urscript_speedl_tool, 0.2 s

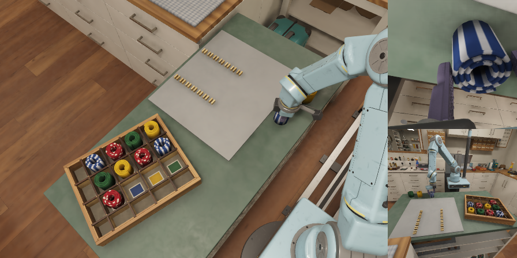R 246 853 457, 1 100 1, 22 -1 97, 53. Base. Camera 910, -6 89 44, 100 7 0

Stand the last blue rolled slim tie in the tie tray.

speedl(in_tool([0.000, 0.001, -0.064, 0.00, 0.00, 0.00]), a=5)
rq_move(89)
set_base([0.000, 0.000, 0.00])
